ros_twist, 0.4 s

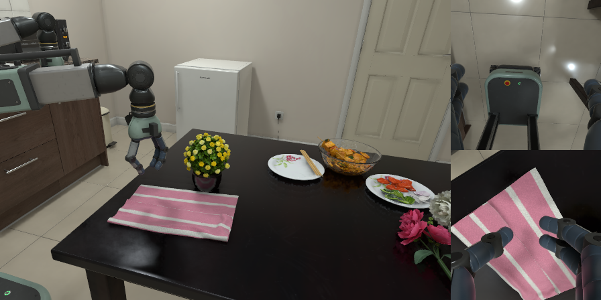R 307 -620 95, 0 0 -100, 92 -40 0, 28, tips 0 -23 145, 12 23 146, -12 23 146. L 585 -80 191, 0 0 -100, 0 -100 0, 126, tips 0 75 145, 12 -74 147, -12 -74 147. Camera -311 -1002 469, 88 24 -41, 28 -96 4

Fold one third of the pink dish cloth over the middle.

right_twist: {linear: {x: 0.069, y: 0.041, z: -0.015}, angular: {x: 0.02, y: 0.01, z: 1.63}}
right_gripper: {position: 0.023}
right_thumb: {thumb_x: 0.000, thumb_y: 0.005, thumb_z: -0.002}
right_index: {index_x: 0.000, index_y: -0.004, index_z: 0.000}
right_middle: {middle_x: 0.000, middle_y: -0.005, middle_z: 0.000}
left_twist: {linear: {x: 0.000, y: 0.000, z: 0.000}, angular: {x: 0.00, y: 0.00, z: 0.00}}
left_gripper: {position: 0.126}
left_thumb: {thumb_x: 0.000, thumb_y: 0.000, thumb_z: 0.000}
left_index: {index_x: 0.000, index_y: 0.000, index_z: 0.000}
left_middle: {middle_x: 0.000, middle_y: 0.000, middle_z: 0.000}
